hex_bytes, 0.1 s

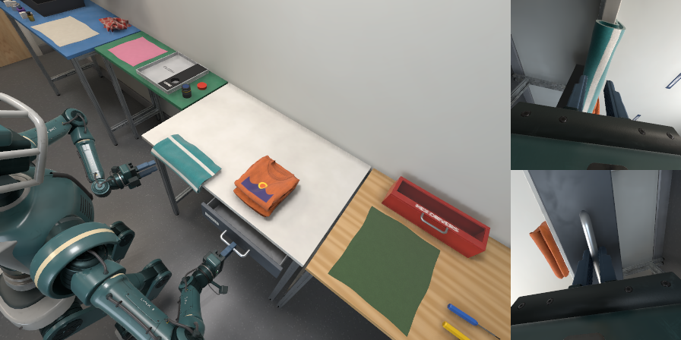R 2 965 355, 63 17 76, -10 99 -13, 12. L -353 896 669, 79 4 62, 2 -100 4, 28. Base. Camera 1690, 7 80 60, 100 -9 0

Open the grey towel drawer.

800814787800800800FFF800800800800800800BDB800800800
